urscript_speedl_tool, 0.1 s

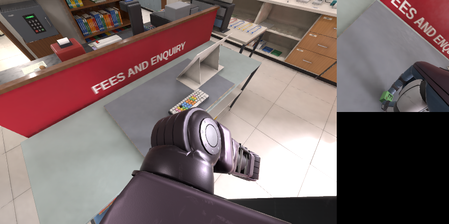R -47 649 277, 0 100 0, -38 0 92, 5, tips 13 27 104, 13 51 105, 5 37 62, -9 34 55, -18 33 50. Base. Head -72 54. Camera 676, 0 81 58, 100 0 0

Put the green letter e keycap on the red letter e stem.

speedl(in_tool([-0.008, 0.005, -0.055, 0.00, 0.01, -0.04]), a=5)
rq_move(255)
set_thumb([0.000, 0.000, 0.000])
set_index([0.000, 0.000, 0.000])
set_middle([0.000, 0.000, 0.000])
set_ring([0.000, 0.000, 0.000])
set_little([0.003, 0.000, -0.010])
set_base([0.000, 0.000, 0.00])
set_head([0.00, 0.00])
